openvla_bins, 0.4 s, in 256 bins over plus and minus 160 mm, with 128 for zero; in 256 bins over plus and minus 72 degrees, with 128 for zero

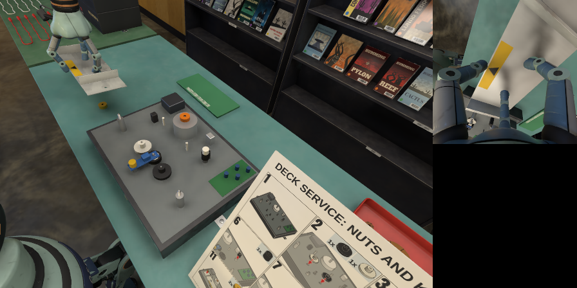R -398 -234 679, -15 71 69, 76 -36 54, 72, tips 0 -42 146, 40 22 146, -39 22 146. Base. Camera 1295, 6 -66 -75

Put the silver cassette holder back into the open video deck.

151 137 95 133 132 125 102 128 128 128 127 129 128 128 128 128 128 128 128
